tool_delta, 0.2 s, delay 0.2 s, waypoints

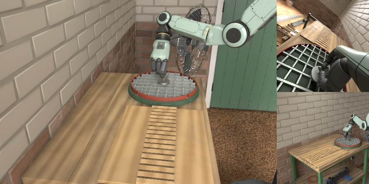R 111 454 1081, 1 100 0, -29 0 -96, 1, tips 23 42 129, 24 70 130, 8 54 76, -13 52 68. Base. Camera 514, 0 44 90, 100 1 0

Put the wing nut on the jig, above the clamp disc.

R500500502500500501499t500504498i501496498m500500501r500500500 B500500500
